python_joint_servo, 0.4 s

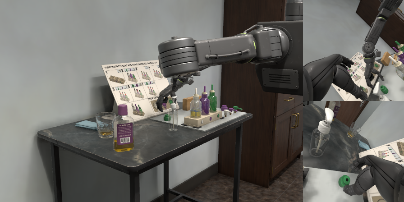R joints 89 16 -112 74 99 -32 -5, 585 29 64, -1 0 -100, 51 86 -1, 47, tips 13 10 104, 20 69 105, 5 69 105, -8 34 56, -18 33 50. L joints 78 76 -93 134 5 -17 76, 476 136 220, 47 -43 -77, -57 51 -64, 80, tips 13 7 104, 18 -86 105, 3 -85 106, -11 -86 103, -24 -86 87. Torso joints 657. Base. Camera -310 1153 397, 65 -73 -20, -75 -66 -1
right.servo_j([1.549, 0.286, -1.958, 1.287, 1.727, -0.551, -0.086])
right.gripper.move(0.047)
right.move_thumb(0.013, 0.010, 0.104)
right.move_index(0.020, 0.069, 0.105)
right.move_middle(0.005, 0.069, 0.105)
right.move_ring(-0.008, 0.034, 0.056)
right.move_little(-0.018, 0.033, 0.050)
left.servo_j([1.358, 1.327, -1.619, 2.339, 0.083, -0.303, 1.328])
left.gripper.move(0.080)
left.move_thumb(0.013, 0.007, 0.104)
left.move_index(0.018, -0.086, 0.105)
left.move_middle(0.003, -0.085, 0.106)
left.move_ring(-0.011, -0.086, 0.103)
left.move_little(-0.024, -0.086, 0.087)
torso.move(0.657)
base.move(0.000, 0.000, 0.000)

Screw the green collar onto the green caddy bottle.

right.servo_j([1.526, 0.278, -1.948, 1.258, 1.740, -0.547, -0.133])
right.gripper.move(0.048)
right.move_thumb(0.013, 0.009, 0.104)
right.move_middle(0.005, 0.069, 0.106)
right.move_ring(-0.009, 0.034, 0.056)
right.move_little(-0.017, 0.033, 0.050)
left.servo_j([1.353, 1.327, -1.615, 2.338, 0.077, -0.301, 1.334])
left.move_thumb(0.013, 0.007, 0.105)
left.move_middle(0.004, -0.086, 0.106)
left.move_ring(-0.011, -0.086, 0.102)
left.move_little(-0.023, -0.086, 0.087)
